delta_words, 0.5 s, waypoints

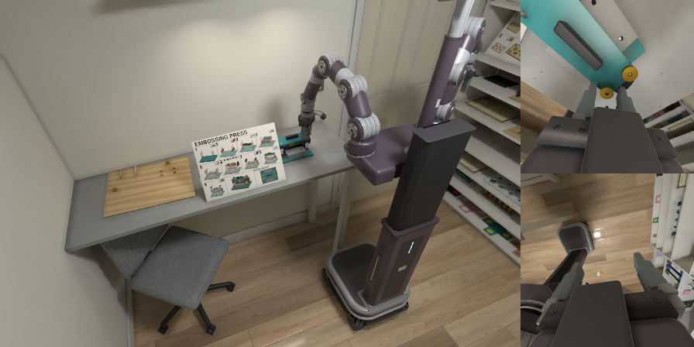R 944 765 1475, 0 100 0, 94 0 34, 94. L 203 976 1465, 0 100 0, 57 0 82, 38. Base. Camera 1094, -3 65 76, 100 5 0

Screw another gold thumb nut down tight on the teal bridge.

R right 0 L down 1 tipaway 0 close 6 B500500500
